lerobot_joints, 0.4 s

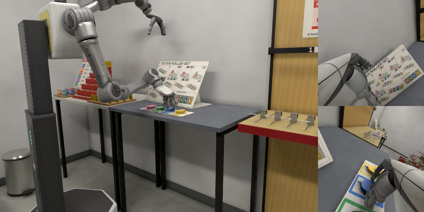R joints 11 11 -20 93 -26 -99 102, 565 -321 882, 17 0 -99, 16 -99 3, 21, tips 15 23 123, 17 73 124, 7 49 68, -11 47 60. L joints 114 37 -89 78 -95 72 -112, 674 -40 1348, 0 0 -100, -100 0 0, 104, tips 9 10 133, 25 -112 135, 7 -113 135, -11 -113 131. Torso joints 893. Base. Camera -373 -1526 1196, 57 80 -19, 81 -58 -3
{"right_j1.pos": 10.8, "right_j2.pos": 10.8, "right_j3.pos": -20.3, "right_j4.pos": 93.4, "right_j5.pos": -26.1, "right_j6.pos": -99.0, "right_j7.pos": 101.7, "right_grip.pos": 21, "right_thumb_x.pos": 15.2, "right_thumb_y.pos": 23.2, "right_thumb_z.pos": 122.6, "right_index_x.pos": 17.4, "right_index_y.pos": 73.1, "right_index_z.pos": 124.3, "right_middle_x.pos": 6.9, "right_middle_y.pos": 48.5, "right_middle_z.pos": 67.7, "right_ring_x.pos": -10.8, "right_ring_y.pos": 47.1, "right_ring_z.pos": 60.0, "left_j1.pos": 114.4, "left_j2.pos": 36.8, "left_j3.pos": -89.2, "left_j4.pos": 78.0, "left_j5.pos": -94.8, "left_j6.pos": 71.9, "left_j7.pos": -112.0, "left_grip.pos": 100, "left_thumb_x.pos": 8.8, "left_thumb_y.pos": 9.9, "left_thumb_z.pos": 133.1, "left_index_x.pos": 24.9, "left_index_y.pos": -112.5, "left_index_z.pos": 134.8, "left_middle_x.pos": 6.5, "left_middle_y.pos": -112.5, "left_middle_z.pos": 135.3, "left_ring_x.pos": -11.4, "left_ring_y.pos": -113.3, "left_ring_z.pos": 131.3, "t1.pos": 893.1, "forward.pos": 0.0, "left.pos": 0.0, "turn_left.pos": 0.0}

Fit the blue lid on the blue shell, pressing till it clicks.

{"right_j1.pos": 10.8, "right_j2.pos": 10.5, "right_j3.pos": -19.9, "right_j4.pos": 93.0, "right_j5.pos": -25.8, "right_j6.pos": -98.9, "right_j7.pos": 102.0, "right_grip.pos": 6, "right_thumb_x.pos": 16.1, "right_thumb_y.pos": 37.0, "right_thumb_z.pos": 118.6, "right_index_x.pos": 19.4, "right_index_y.pos": 59.3, "right_index_z.pos": 118.9, "right_middle_x.pos": 6.9, "right_middle_y.pos": 48.5, "right_middle_z.pos": 67.6, "right_ring_x.pos": -10.8, "right_ring_y.pos": 47.1, "right_ring_z.pos": 60.0, "left_j1.pos": 114.4, "left_j2.pos": 36.8, "left_j3.pos": -89.2, "left_j4.pos": 78.0, "left_j5.pos": -94.8, "left_j6.pos": 71.9, "left_j7.pos": -112.0, "left_grip.pos": 100, "left_thumb_x.pos": 8.8, "left_thumb_y.pos": 9.9, "left_thumb_z.pos": 133.1, "left_index_x.pos": 24.9, "left_index_y.pos": -112.5, "left_index_z.pos": 134.8, "left_middle_x.pos": 6.5, "left_middle_y.pos": -112.5, "left_middle_z.pos": 135.3, "left_ring_x.pos": -11.4, "left_ring_y.pos": -113.3, "left_ring_z.pos": 131.3, "t1.pos": 893.1, "forward.pos": 0.1, "left.pos": 0.0, "turn_left.pos": 0.0}
